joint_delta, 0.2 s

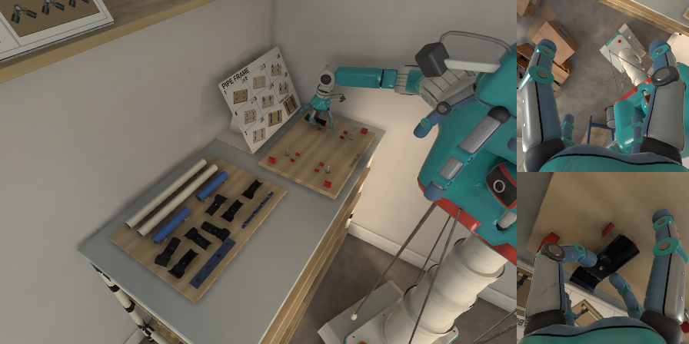R joints -50 45 48 81 65 -76 -75, -37 -757 852, 3 -9 -100, 94 35 0, 26, tips 0 -19 111, 76 0 122, 0 20 111, -84 0 118. L joints 132 18 -77 40 -56 115 -31, 417 -17 1393, 0 0 -100, 0 -100 0, 126, tips 0 73 123, 73 0 123, 0 -73 123, -73 0 123. Torso joints 523. Base. Camera 744 70 1616, -36 -62 -70, -86 51 0

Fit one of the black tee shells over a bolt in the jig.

R503499497497498502499486t500508495i500500500m500487492r499500499 L500500500501500500500500
